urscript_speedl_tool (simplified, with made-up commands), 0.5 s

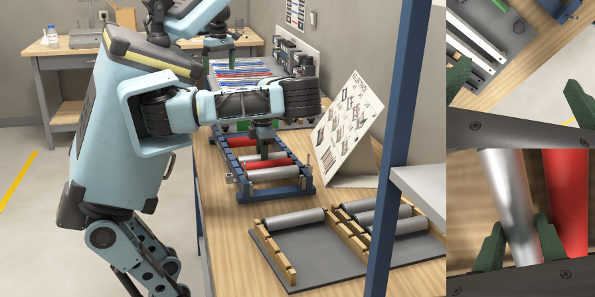R 111 620 1309, 0 100 0, 21 0 -98, 35. L -24 418 1696, 0 100 0, -78 0 -62, 110. Base. Camera 682, -1 41 91, 100 2 0

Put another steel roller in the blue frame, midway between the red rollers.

right: speedl(in_tool([0.000, 0.000, -0.020, 0.00, 0.00, 0.00]), a=5)
right: rq_move(138)
left: speedl(in_tool([0.000, 0.000, 0.000, 0.00, 0.00, 0.00]), a=5)
left: rq_move(0)
set_base([0.000, 0.000, 0.000])
